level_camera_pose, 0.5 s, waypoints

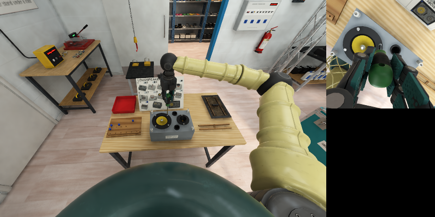R 30 474 518, 1 100 0, 92 0 40, 31. Base. Head -5 48. Camera 789, 0 74 67, 100 0 0
R508619380501600500592500540031 B500500500 E500500

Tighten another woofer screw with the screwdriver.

R508620379501600500594499467000
